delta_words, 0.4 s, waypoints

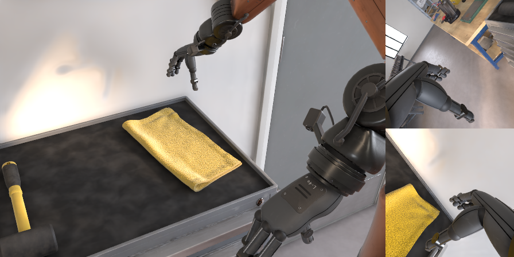R -19 557 1027, -11 99 -10, -67 0 75, 81, tips 12 -10 103, 18 89 104, 4 90 106, -11 90 102. L 108 430 361, 0 100 0, 88 0 47, 81, tips 13 10 103, 18 -89 104, 3 -89 105, -11 -90 102. Camera 1661, 1 57 82, 100 -2 0

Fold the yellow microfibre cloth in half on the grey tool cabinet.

R right 37 up 22 near 32 tipaway 6 tipright 7t500500500i500500500m500500500r500500500 L right 0 tipaway 0
